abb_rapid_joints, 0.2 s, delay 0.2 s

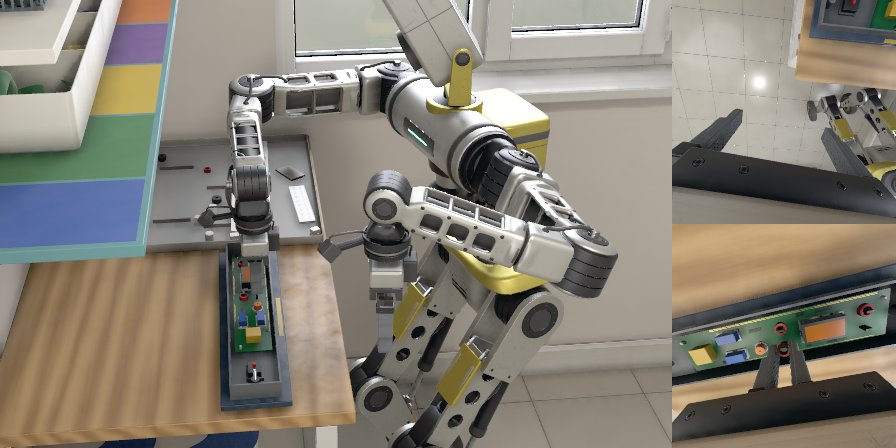R joints 92 12 -97 87 92 -83 92, 439 9 56, 0 0 -100, -29 -96 0, 15. L joints 112 80 -91 111 -79 108 -172, 358 380 199, 0 0 -100, -42 -91 0, 110. Torso joints 355. Base. Camera 894 1469 1075, -33 -80 -51, -92 39 -1
T_ROB_R: MoveAbsJ [92.2,11.7,-97.3,87.0,92.3,-83.1,91.7], vmax, fine, tool0;
T_ROB_R: g_MoveTo 15.2;
T_ROB_L: MoveAbsJ [112.0,79.6,-91.1,110.6,-78.6,107.8,-172.3], vmax, fine, tool0;
T_ROB_L: g_MoveTo 110.0;
Set_torso [355.1];
Set_base [0.0,0.0,0.0];

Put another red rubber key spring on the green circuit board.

T_ROB_R: MoveAbsJ [91.7,11.6,-97.6,86.9,91.9,-82.7,91.7], vmax, fine, tool0;
T_ROB_R: g_MoveTo 0.0;
